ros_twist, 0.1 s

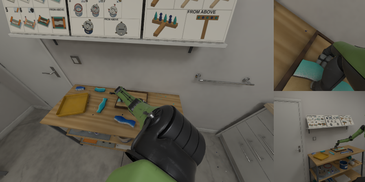R 548 -497 883, -4 13 -99, 40 -91 -14, 46, tips 15 16 124, 24 77 126, 6 77 126, -10 40 66. Base. Head -57 46. Camera 94 -68 1638, 38 -59 -72, -84 -54 0

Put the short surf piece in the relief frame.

twist: {linear: {x: -0.002, y: 0.008, z: 0.005}, angular: {x: 0.00, y: 0.00, z: 0.00}}
gripper: {position: 0.046}
thumb: {thumb_x: 0.000, thumb_y: 0.000, thumb_z: 0.000}
index: {index_x: 0.000, index_y: 0.000, index_z: 0.000}
middle: {middle_x: 0.000, middle_y: 0.000, middle_z: 0.000}
ring: {ring_x: 0.000, ring_y: 0.000, ring_z: 0.000}
cmd_vel: {linear: {x: 0.000, y: 0.000}, angular: {z: 0.00}}
head: {pan: 0.00, tilt: 0.00}
